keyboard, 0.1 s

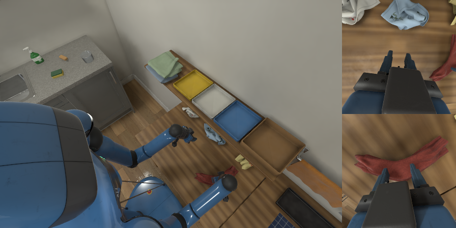R 196 1099 218, -4 96 27, 99 0 16, 60. L 54 1013 464, 44 87 23, 45 0 -89, 35. Base. Camera 1138, -7 84 54, 100 9 0

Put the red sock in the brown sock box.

R> f3 s1
